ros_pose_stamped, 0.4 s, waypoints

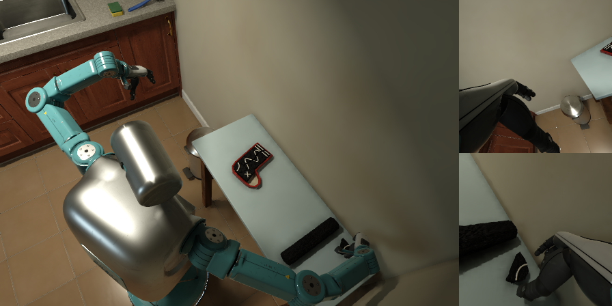R 476 -662 858, 0 0 -100, 100 -1 0, 47, tips 15 4 124, 15 89 126, 6 44 75. L 431 368 1130, 0 0 -100, -100 0 0, 96, tips 15 12 123, 21 -106 124, 4 -106 125. Base. Camera -90 -367 2055, 45 25 -86, 58 -82 6
right_pose: {position: {x: 0.4760, y: -0.6615, z: 0.8578}, orientation: {x: -0.712, y: -0.702, z: 0.000, w: 0.000}}
right_gripper: {position: 0.0470}
right_thumb: {thumb_x: 0.0149, thumb_y: 0.0043, thumb_z: 0.1245}
right_index: {index_x: 0.0155, index_y: 0.0891, index_z: 0.1258}
right_middle: {middle_x: 0.0061, middle_y: 0.0435, middle_z: 0.0748}
left_pose: {position: {x: 0.4311, y: 0.3682, z: 1.1298}, orientation: {x: 0.707, y: -0.707, z: 0.000, w: 0.000}}
left_gripper: {position: 0.0960}
left_thumb: {thumb_x: 0.0152, thumb_y: 0.0120, thumb_z: 0.1231}
left_index: {index_x: 0.0212, index_y: -0.1057, index_z: 0.1242}
left_middle: {middle_x: 0.0041, middle_y: -0.1062, middle_z: 0.1253}
base: {forward: 0.0000, left: 0.0000, turn_left: 0.000}

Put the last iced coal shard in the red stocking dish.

right_pose: {position: {x: 0.4790, y: -0.6516, z: 0.8369}, orientation: {x: -0.709, y: -0.705, z: 0.000, w: 0.001}}
right_gripper: {position: 0.0473}
right_thumb: {thumb_x: 0.0148, thumb_y: 0.0054, thumb_z: 0.1245}
right_index: {index_x: 0.0150, index_y: 0.0891, index_z: 0.1258}
right_middle: {middle_x: 0.0062, middle_y: 0.0434, middle_z: 0.0741}
left_pose: {position: {x: 0.4310, y: 0.3682, z: 1.1297}, orientation: {x: 0.707, y: -0.707, z: 0.000, w: 0.000}}
